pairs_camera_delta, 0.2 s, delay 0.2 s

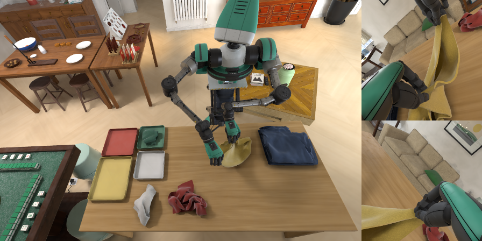R 207 225 958, 20 76 62, 38 52 -76, 0, tips 16 44 124, 22 48 124, 4 52 127, -13 47 122, -28 49 110. L 305 126 1091, 13 72 68, -21 -65 73, 3, tips 14 -36 125, 18 -54 126, 4 -54 126, -13 -47 122, -28 -49 109. Base. Camera 1108, -9 -61 -79

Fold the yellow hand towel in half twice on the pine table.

R: position x=-8 y=-43 z=-17 rotation rx=-2.3 ry=+3.0 rz=+2.2 thumb thumb_x=+2 thumb_y=+22 thumb_z=-10 index index_x=-2 index_y=-10 index_z=-5 middle middle_x=+1 middle_y=-11 middle_z=-5 ring ring_x=+0 ring_y=+0 ring_z=+0 little little_x=+0 little_y=+0 little_z=+0 | L: position x=+24 y=-38 z=-42 rotation rx=-3.5 ry=+5.1 rz=+5.8 grip=-3 thumb thumb_x=+4 thumb_y=-28 thumb_z=-11 index index_x=+1 index_y=+18 index_z=-7 middle middle_x=+0 middle_y=+8 middle_z=-4 ring ring_x=+0 ring_y=+0 ring_z=+0 little little_x=+0 little_y=-1 little_z=+0
